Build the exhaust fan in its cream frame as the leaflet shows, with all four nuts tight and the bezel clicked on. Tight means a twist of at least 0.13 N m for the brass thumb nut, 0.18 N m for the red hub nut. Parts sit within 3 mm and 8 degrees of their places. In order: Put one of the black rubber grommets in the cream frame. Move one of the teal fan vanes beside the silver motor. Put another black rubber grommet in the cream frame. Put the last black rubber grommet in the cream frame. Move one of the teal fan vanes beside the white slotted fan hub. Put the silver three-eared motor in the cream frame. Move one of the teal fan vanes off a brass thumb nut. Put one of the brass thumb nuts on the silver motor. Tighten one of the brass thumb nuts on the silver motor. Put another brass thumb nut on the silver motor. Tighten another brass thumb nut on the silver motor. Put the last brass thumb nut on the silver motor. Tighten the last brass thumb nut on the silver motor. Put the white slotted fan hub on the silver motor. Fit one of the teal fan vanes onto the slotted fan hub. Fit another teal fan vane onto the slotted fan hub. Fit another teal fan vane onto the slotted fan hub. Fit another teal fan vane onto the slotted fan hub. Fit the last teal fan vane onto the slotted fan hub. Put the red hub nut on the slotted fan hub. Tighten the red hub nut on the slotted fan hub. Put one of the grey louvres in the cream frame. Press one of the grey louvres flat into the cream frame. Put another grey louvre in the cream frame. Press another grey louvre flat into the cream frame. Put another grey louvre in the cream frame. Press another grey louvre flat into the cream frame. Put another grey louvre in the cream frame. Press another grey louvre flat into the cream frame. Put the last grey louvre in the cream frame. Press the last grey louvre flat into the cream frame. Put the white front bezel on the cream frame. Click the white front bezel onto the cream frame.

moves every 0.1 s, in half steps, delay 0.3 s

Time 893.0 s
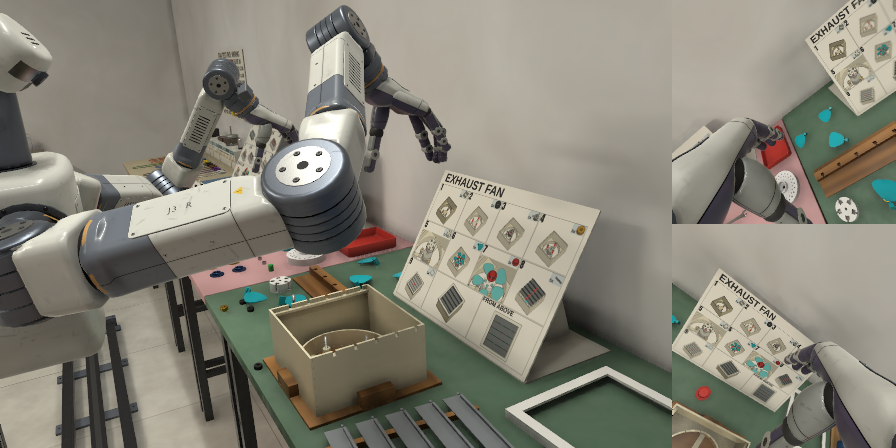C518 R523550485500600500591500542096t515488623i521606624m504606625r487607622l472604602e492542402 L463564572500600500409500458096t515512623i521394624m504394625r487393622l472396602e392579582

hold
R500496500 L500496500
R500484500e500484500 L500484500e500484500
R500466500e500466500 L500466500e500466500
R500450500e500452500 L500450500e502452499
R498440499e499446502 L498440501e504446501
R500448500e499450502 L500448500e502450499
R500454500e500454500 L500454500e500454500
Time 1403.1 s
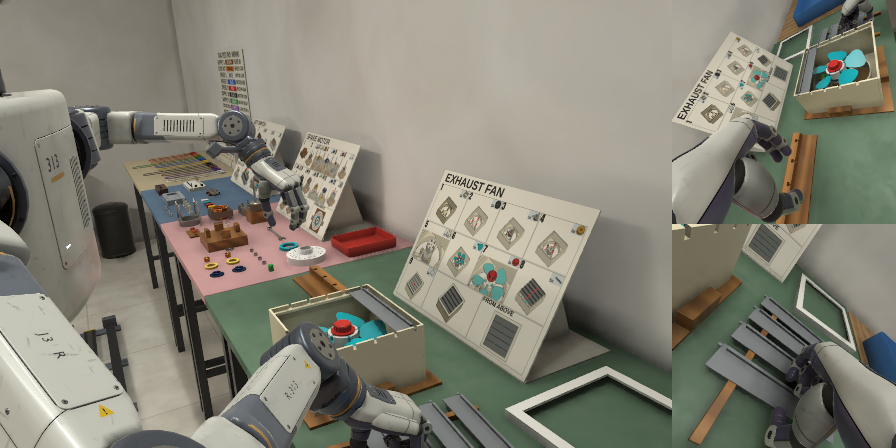C518 R509638413504600501595496532021t517522607i517572608m506543574r490540566l478539560e465574324 L464590545500600500413500549042t515481624i523424625m506425625r490460566l479461559e363535563

hold
hold
hold
hold
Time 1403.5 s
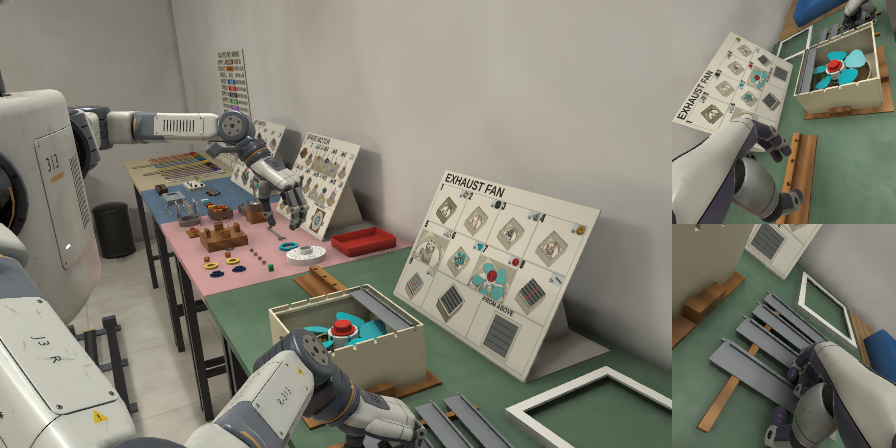C518 R506639413504600501595496532021t517522607i517572608m506543574r490540566l478539560e464575323 L464590545500600500413500549042t515481624i523424625m506425625r490460566l479461559e363535563

Rt500505500i500495500
hold
Ri500495500
Rt499500499i500499499
Rt500502498i501496498m500500498r500500498l501500498
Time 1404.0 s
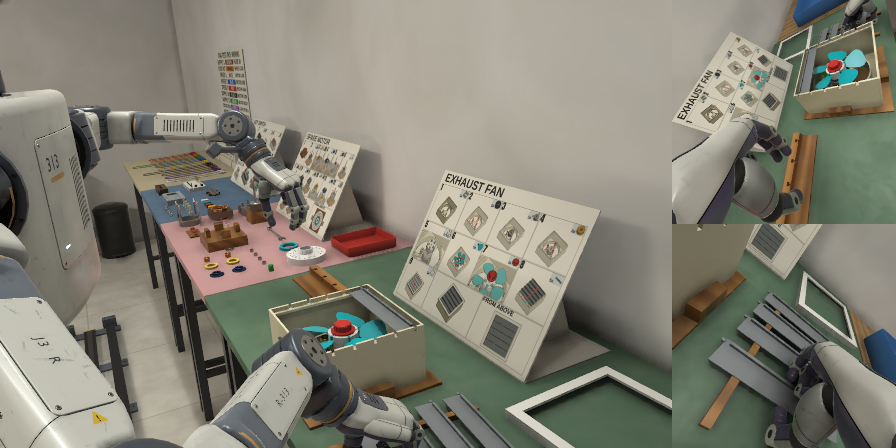C518 R506639413504600501595496532018t517524607i517569608m506543574r490540566l478539560e464575323 L464590545500600500413500549042t515481624i523424625m506425625r490460566l479461559e363535563

Rt500503498m500500497r500500497
Rt501504499i501496499m500500497l501500497
Rm500500497r500500497
Rm500500497r500500497l500500497
Rm500500497r500500497
Rm500500497l500501498
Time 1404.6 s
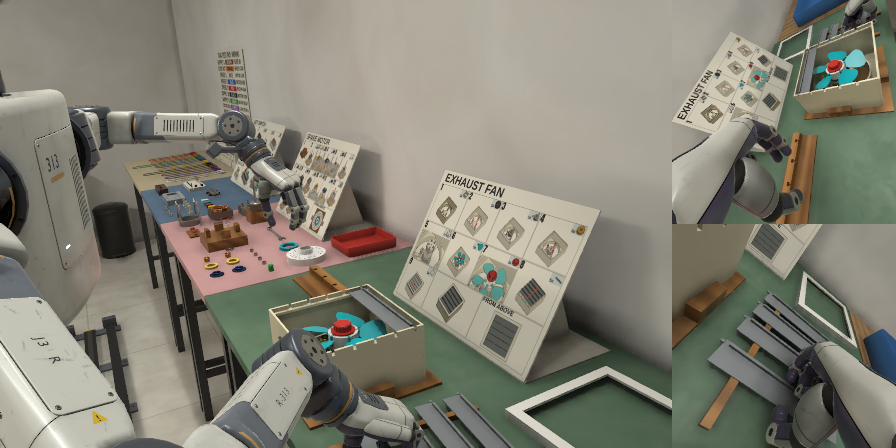C518 R506639413504600501595496532017t517524606i517569608m506544571r490540563l479539558e464575323 L464590545500600500413500549042t515481624i523424625m506425625r490460566l479461559e363535563

hold
R500496500m500501498r500501499l500501499
R500488500
R500472500
R500454500i500495498r499501499l500501499
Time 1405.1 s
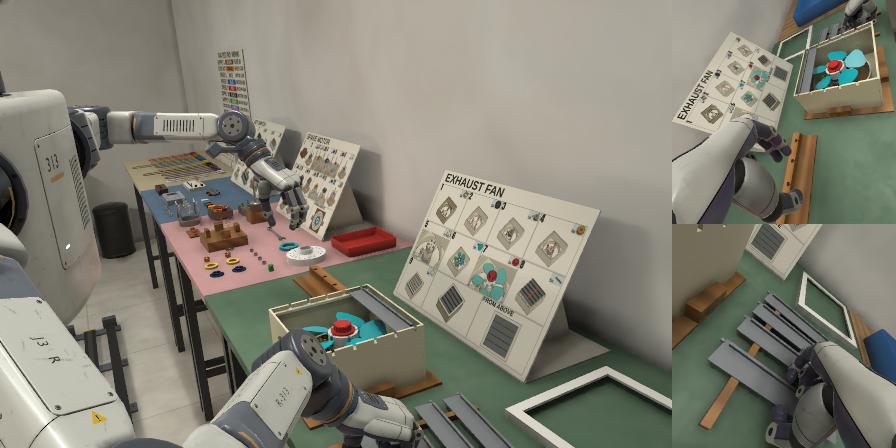C518 R506639413504600501594496532017t517525606i517569608m506544567r490540560l479540554e464575323 L464590545500600500413500549042t515481624i523424625m506425625r490460566l479461559e363535563

R500432500t500505499i500494498m500500499r499501498e514470490
R500410500e520460491
R499396502i501494498m500500498r500501498l500501498e523456492
R500390506e522458498
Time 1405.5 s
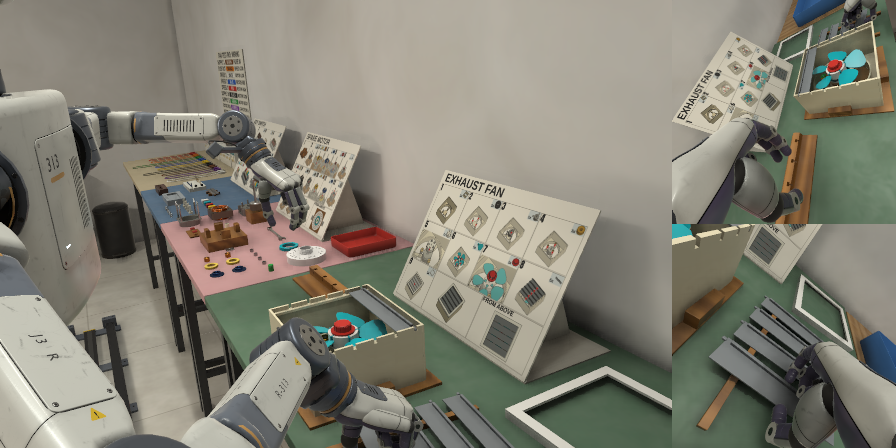C518 R506634412504600501595496532017t518525606i517568608m506545566r490541559l479540553e465574322 L464590545500600500413500549042t515481624i523424625m506425625r490460566l479461559e363535563

R498398525e532468519
R496416555500498500500e546480548
R494444582500496500500e555494577
R496470602500494500500
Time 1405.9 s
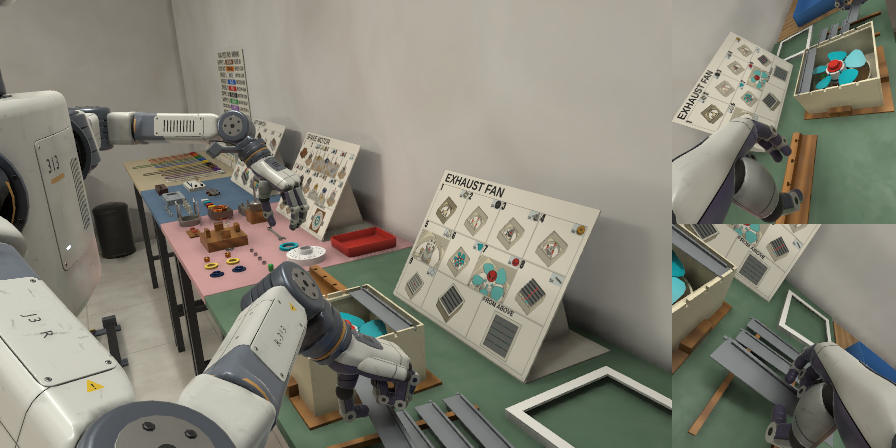C518 R506615413504600501595495532017t518525607i517568608m506545564r490542557l478542551e469566321 L464590545500600500413500549042t515481624i523424625m506425625r490460566l479461559e363535563

R493494609
R492506614500496500500
R492510612500494500500
R492514612500494500500e522512608
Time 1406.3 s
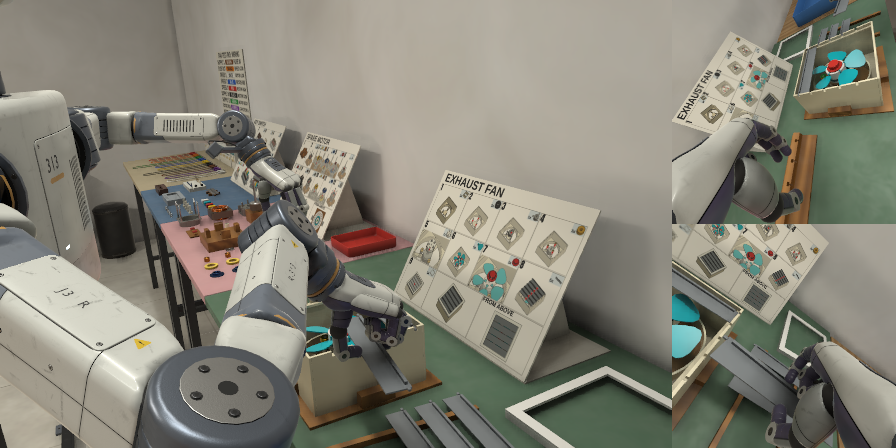C518 R505603427504600502594495534017t518525607i517568608m506545564r490543557l478542551e478564334 L464590545500600500413500549042t515481624i523424625m506425625r490460566l479461559e363535563

R492512612500496500500e515508608
R492512612500496500500e509506607
R491512610502496499500e502506603
R492512605501494498500e496504598
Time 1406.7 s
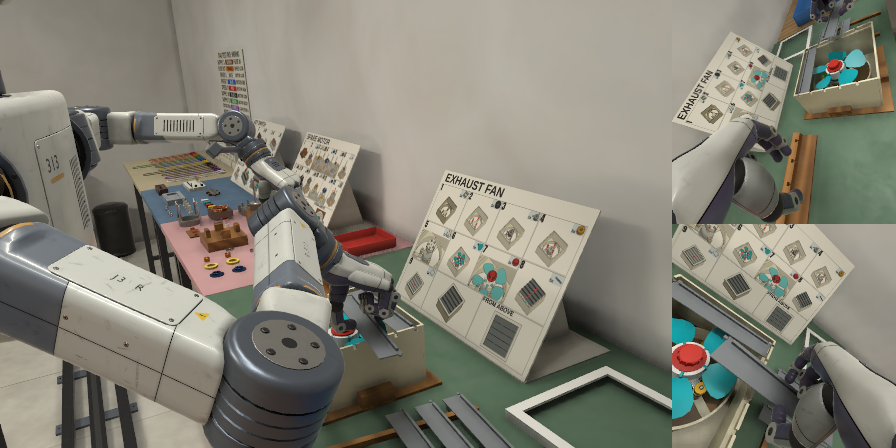C518 R503604449504600501593496538017t518525607i517568608m506545564r490543557l478542551e484568355 L464590545500600500413500549042t515481624i523424625m506425625r490460566l479461559e363535563

R494516588e494504580
R497522559
R499520529
hold
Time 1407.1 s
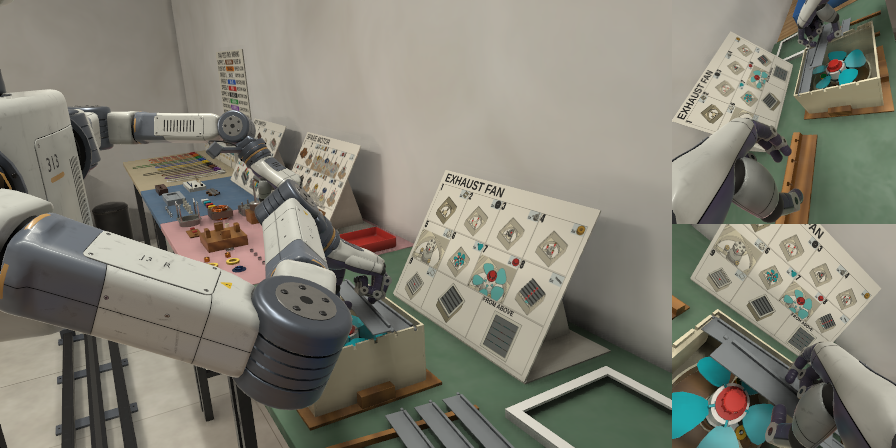C518 R502607470504600501591496540017t518525607i517568608m506545564r490543557l478542551e485569376 L464590545500600500413500549042t515481624i523424625m506425625r490460566l479461559e363535563

hold
hold
hold
R500510500496492499500
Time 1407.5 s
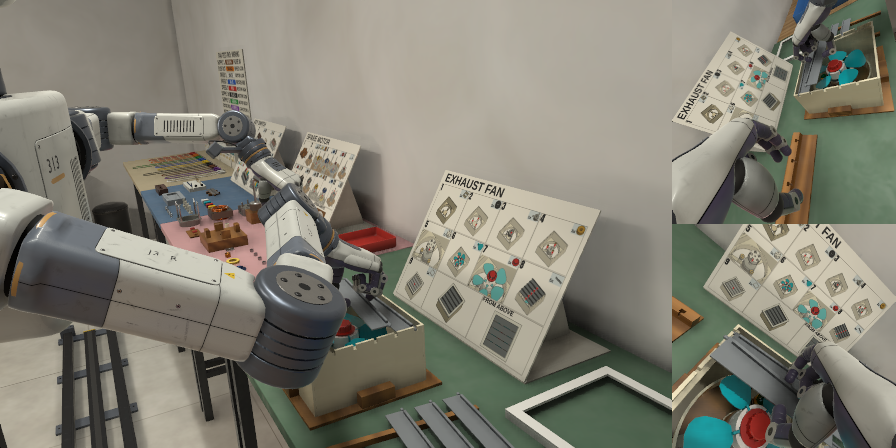C518 R501610478504600501591495541017t518525607i517568608m506545564r490543557l478542551e483570384 L464590545500600500413500549042t515481624i523424625m506425625r490460566l479461559e363535563

R500518500491488496500
R500520500493490496500
R498516501
R500510500500498500500
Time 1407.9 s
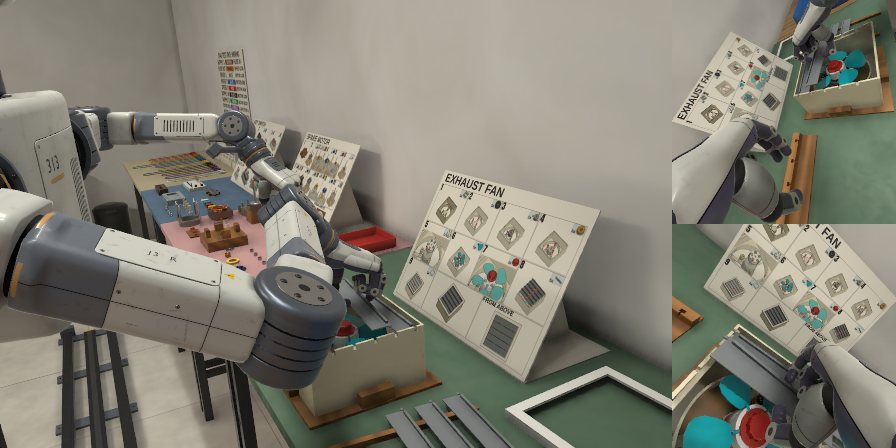C518 R501611478505600501590495543017t518525607i517568608m506545564r490543557l478542551e483570384 L464590545500600500413500549042t515481624i523424625m506425625r490460566l479461559e363535563

R500506500
hold
hold
hold
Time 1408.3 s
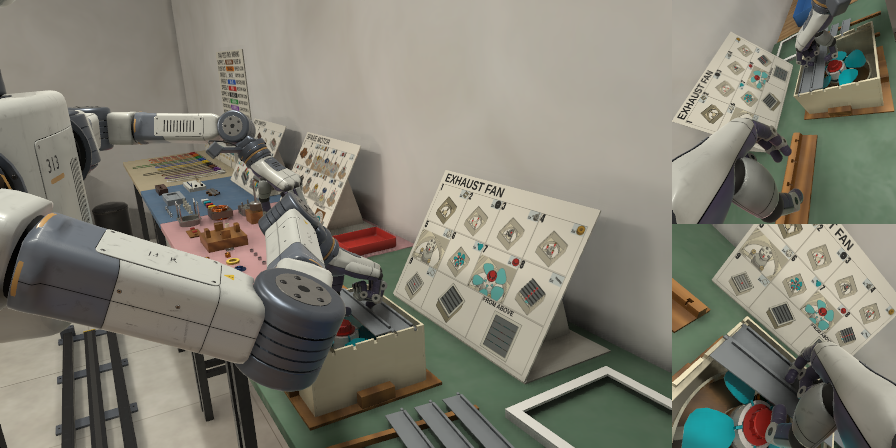C518 R501614478507600498588495547017t518525607i517568608m506545564r490543557l478542551e483570384 L464590545500600500413500549042t515481624i523424625m506425625r490460566l479461559e363535563

R500494500
R500486500
R500480500
R500480500
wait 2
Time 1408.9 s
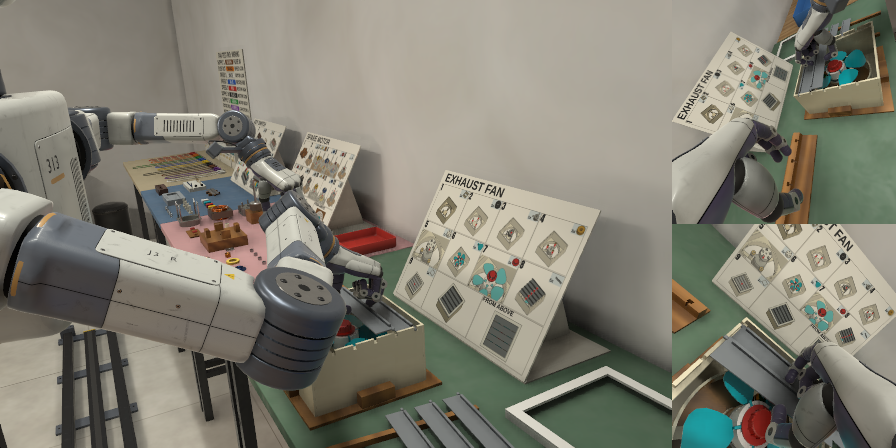C518 R501613478506600498588495547017t518525607i517568608m506545564r490543557l478542551e483570384 L464590545500600500413500549042t515481624i523424625m506425625r490460566l479461559e363535563

hold
R500508500499500502500
R500514500498500507500
R500518500
R500514500
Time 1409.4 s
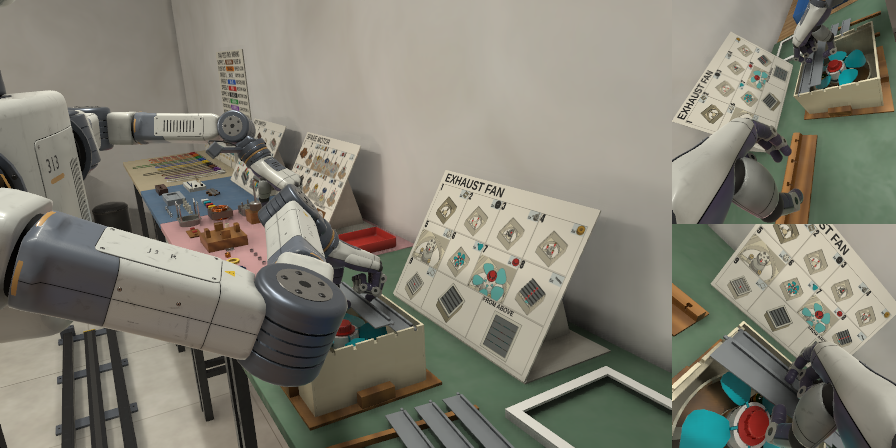C518 R501611478506600498588495547017t518525607i517568608m506545564r490543557l478542551e484569384 L464590545500600500413500549042t515481624i523424625m506425625r490460566l479461559e363535563

hold
hold
hold
Rt500504499i501495498m500500499r500501499
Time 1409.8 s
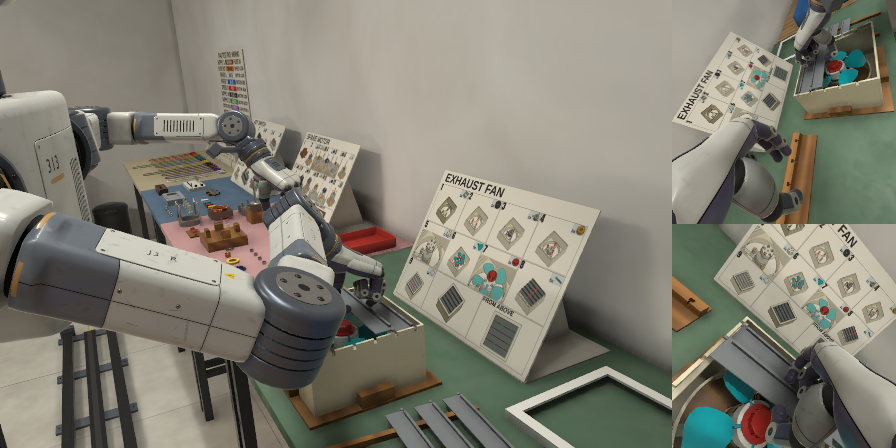C518 R501613478503600497588499547017t518525607i517568608m506545564r490543557l478542551e483570384 L464590545500600500413500549042t515481624i523424625m506425625r490460566l479461559e363535563

Rt500501500i500498500r500500499
Rt500499500i500501500m500500501r500499500
Rt500496501i500503500m500500501r500500501
Rt499494500i499506500
Rt499496500i499505500m500500502r500500502l500499501
Rt499499499m500499505r500497503l500498504
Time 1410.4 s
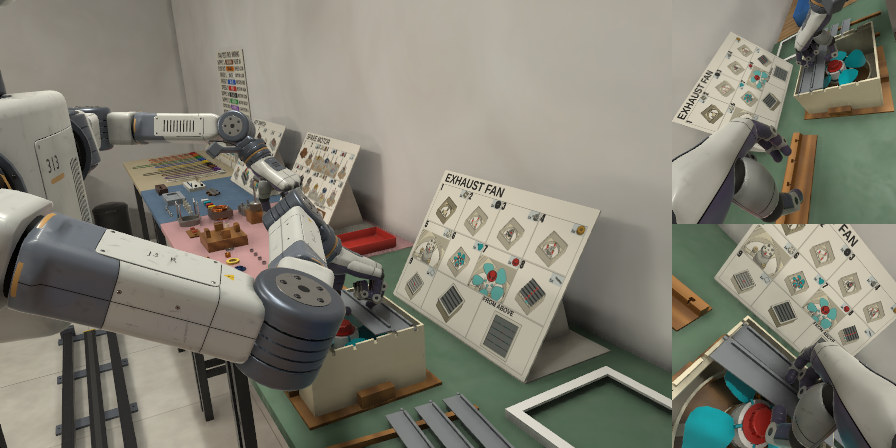C518 R501614478503600497588498547017t518524607i517568609m506545563r490542556l478542551e483570384 L464590545500600500413500549042t515481624i523424625m506425625r490460566l479461559e363535563

Ri500501499m500500506r500497504l501497504
Rm500500506r500498504l501499505
Rm500500505r500501505
Rr500501504l500500503
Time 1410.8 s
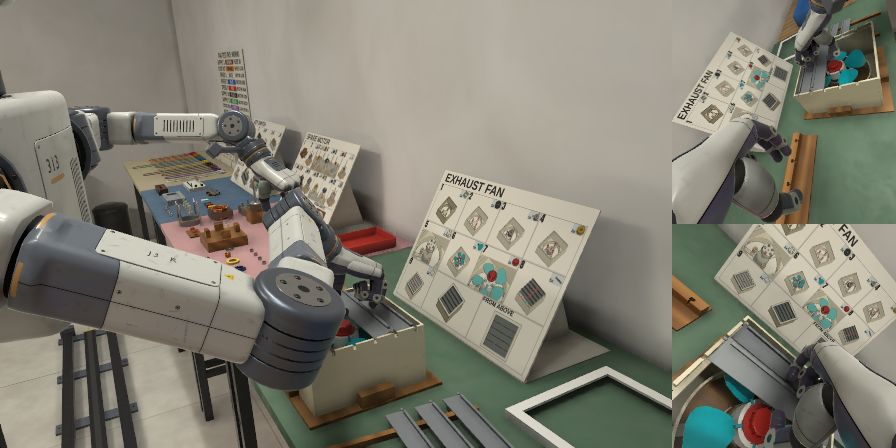C518 R501614478503600497588498547025t517519607i516574608m506544566r490542558l478541552e483570384 L464590545500600500413500549042t515481624i523424625m506425625r490460566l479461559e363535563

R500498500m500500502r500501503
R500492500m500500501r500500502l500500502
R501488502
R498486501
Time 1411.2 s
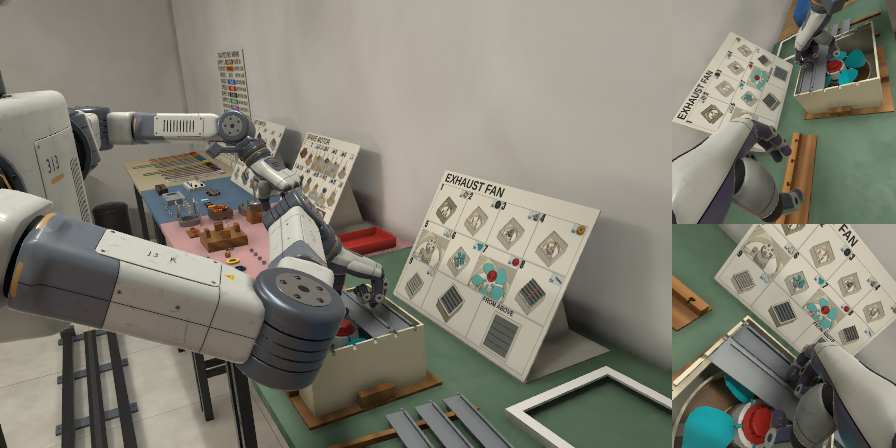C518 R501614478503600497588498547024t516520607i516574607m506544573r490540564l479540558e483570384 L464590545500600500413500549042t515481624i523424625m506425625r490460566l479461559e363535563

R488486495500504506500
R477486490499506511500e503492497
R469494485498508515500
R471502485498510515500
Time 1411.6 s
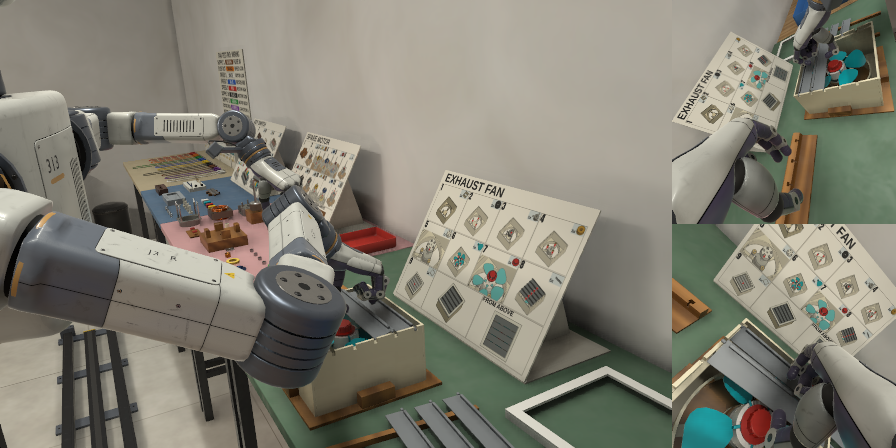C518 R501612478503600497588498547024t516520607i516574607m506544574r490540566l478540559e483570384 L464590545500600500413500549042t515481624i523424625m506425625r490460566l479461559e363535563

R481510490
R493514496
R502514501
R507510502
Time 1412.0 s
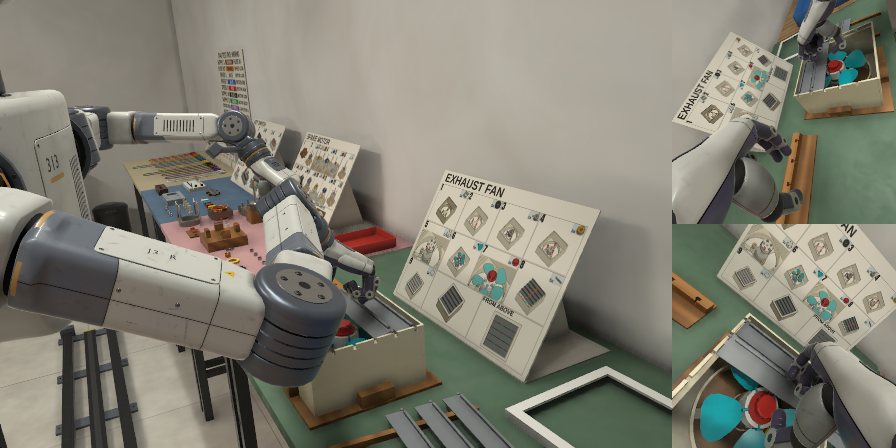C518 R496611476495600496590506542024t516520607i516574607m506544574r490540566l478540559e483570384 L464590545500600500413500549042t515481624i523424625m506425625r490460566l479461559e363535563

R507506504
R507506504
R509508504i500501501
R509510504
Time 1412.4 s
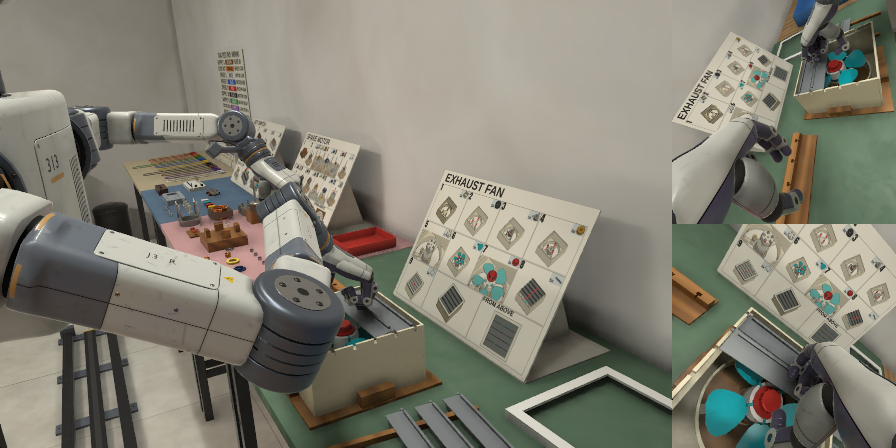C518 R495613475493600496591508541024t516520607i517574607m506544574r490540566l478540559e483571384 L464590545500600500413500549042t515481624i523424625m506425625r490460566l479461559e363535563

R509510504
R507510502i499503502
R507510502i499503503
R507504504i500501501
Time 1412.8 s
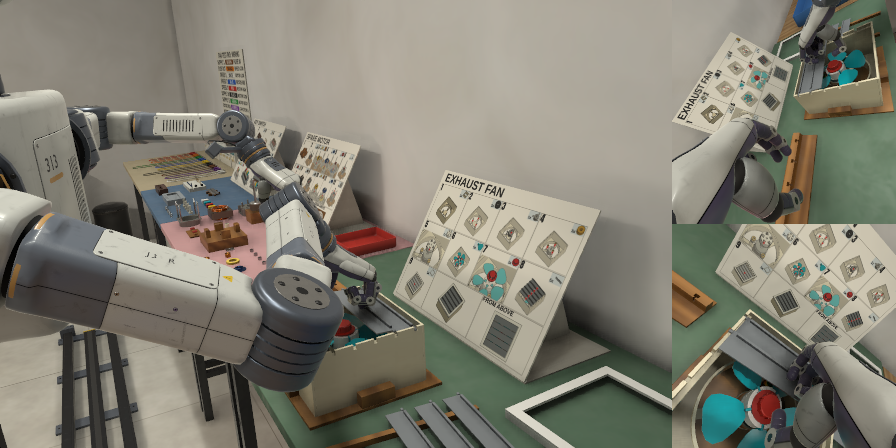C518 R497613476494600497591507541023t516520607i517572606m506544574r490540566l478540559e483571384 L464590545500600500413500549042t515481624i523424625m506425625r490460566l479461559e363535563

R505498503
R502494501i500501500
R500486500
R498478501
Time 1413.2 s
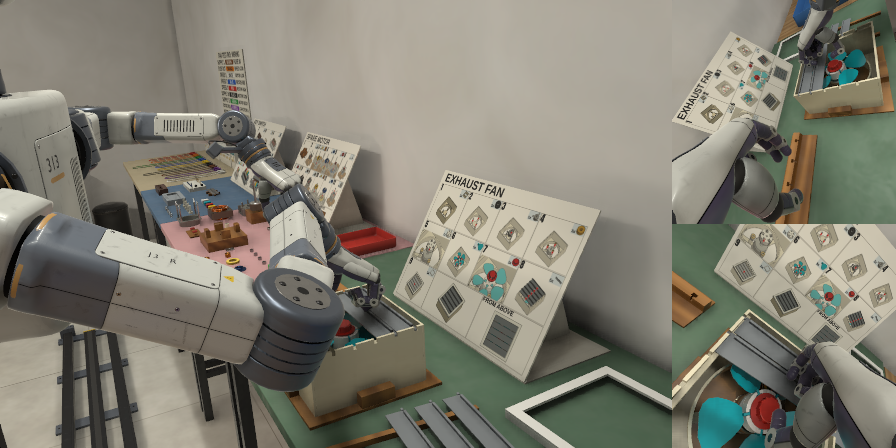C518 R498614477493600496591508541024t516520607i516573608m506544574r490540566l478540559e483571385 L464590545500600500413500549042t515481624i523424625m506425625r490460566l479461559e363535563

R498468499
R498466499
R500476500
hold
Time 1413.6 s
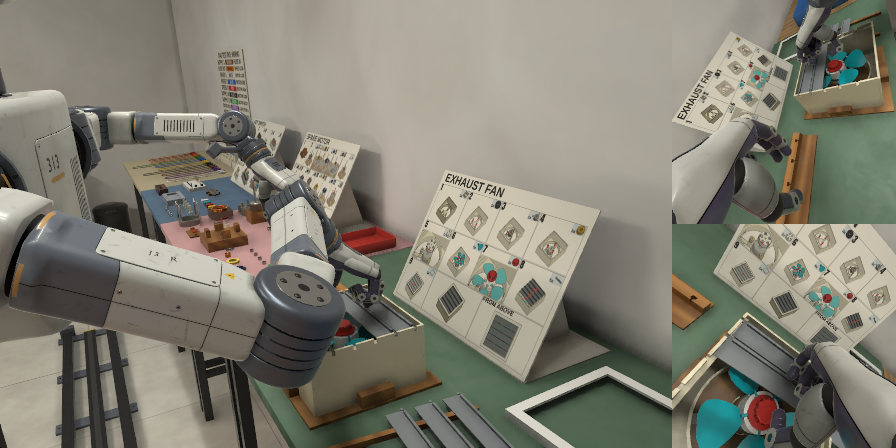C518 R498612477493600496591508541024t516520607i517574608m506544574r490540566l478540559e483570385 L464590545500600500413500549042t515481624i523424625m506425625r490460566l479461559e363535563

hold
hold
hold
R507498478502502499500t500502500i500498500
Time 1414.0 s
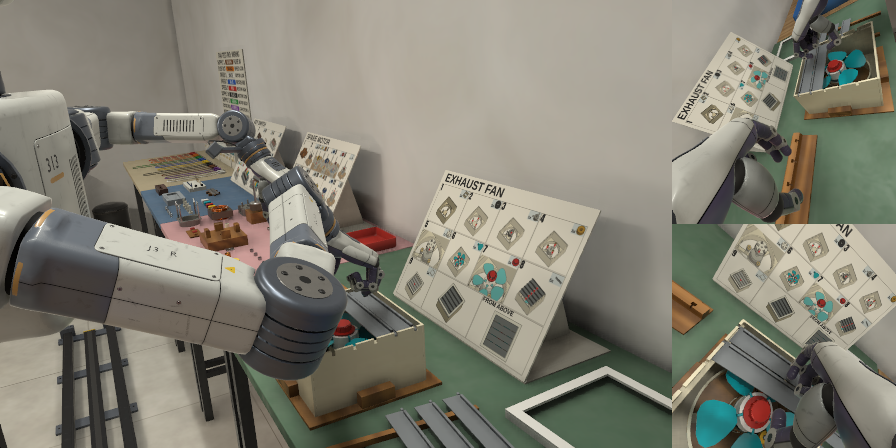C518 R498607477493600496591508541024t516520607i517574608m506544574r490540566l478540559e484568385 L464590545500600500413500549042t515481624i523424625m506425625r490460566l479461559e363535563

R517498452501502498500t500505499i500496499m500500498r500500498l501500498e509498448
R527500423503504497500t500502500i500499500m500499500r500499500l501500500e510498421
R532502407503504495500t500504499i500497499m500500499r500500499l500500499
R536506400503504495500t500499500i500500501m500500501r500500501l500499501
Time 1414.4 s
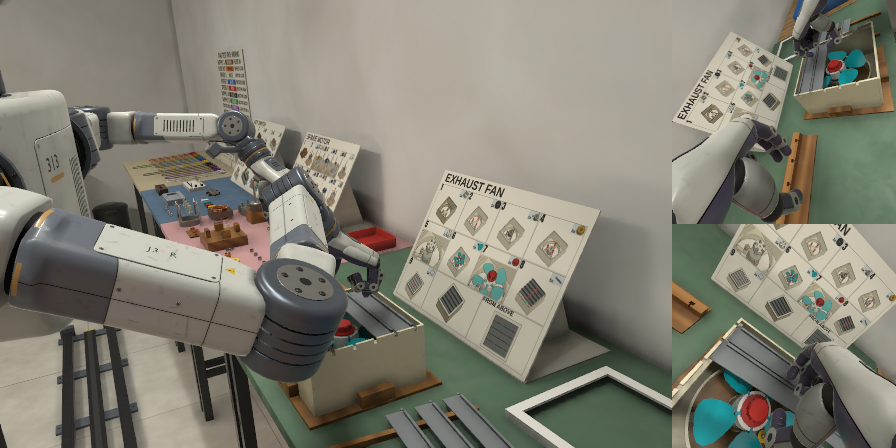C518 R499607474493600497591507541023t516521606i517573608m506544574r490540566l478540559e484568384 L464590546500600500413500549042t515481624i523424625m506425625r490460566l479461559e363535563

R536512400503504495500
R537520402503506495500m500500501l500500501
R535530402501506496500i500501500e478502400
R533538405501504496500e473500406
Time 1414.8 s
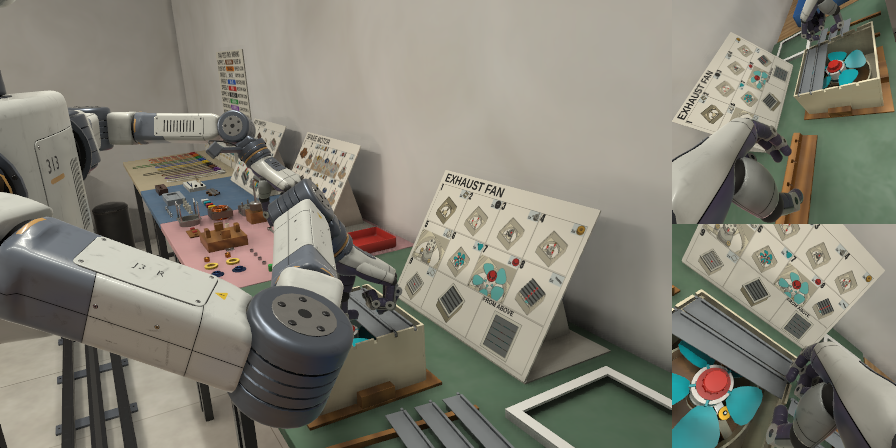C518 R505607457497600499592504539019t516524606i517571608m506544573r490540565l479539559e485568367 L464590545500600500413500549042t515481624i523424625m506425625r490460566l479461559e363535563

R532546407501504496500e469502411
R531556411503504495500e464508418
R530560416503504495500e462508425
R529562420501504496500
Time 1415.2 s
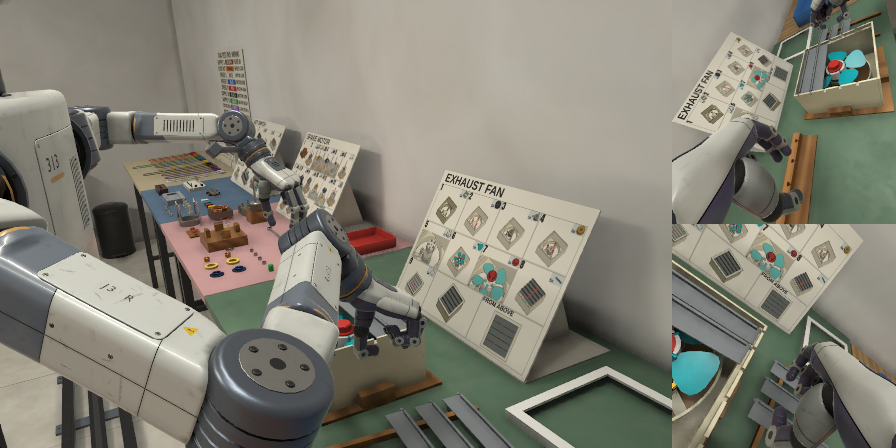C518 R512614438500600500593500536021t516522606i517572608m506544574r490540566l478539560e481569348 L464590545500600500413500549042t515481624i523424625m506425625r490460566l479461559e363535563

R525560429501504498500
R517556452501502498500
R508546475
R502528493
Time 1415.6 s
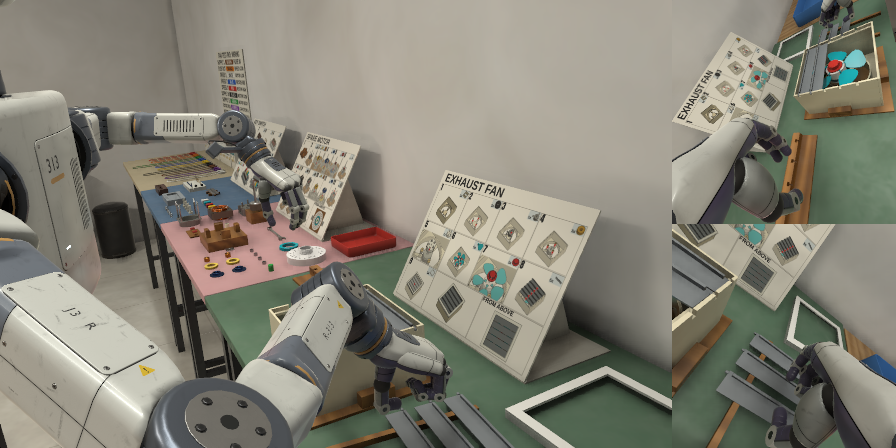C518 R518625422503600501594497533021t516522606i517572608m506544574r490540566l478539560e474571333 L464590545500600500413500549042t515481624i523424625m506425625r490460566l479461559e363535563

R501510498
R500502500
hold
hold
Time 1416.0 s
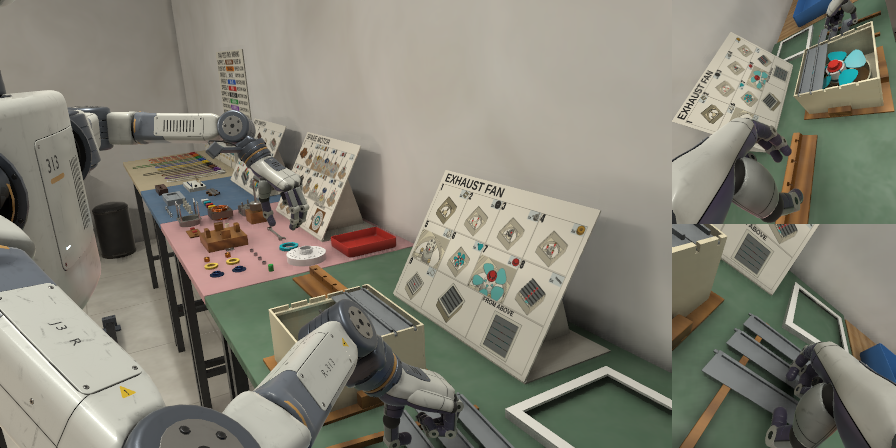C518 R520633417503600502595496532021t516522606i517572608m506544574r490540566l478539560e470573329 L464590545500600500413500549042t515481624i523424625m506425625r490460566l479461559e363535563

R501514502
R501528504
R501532502498500499500
R500524500
R496514499
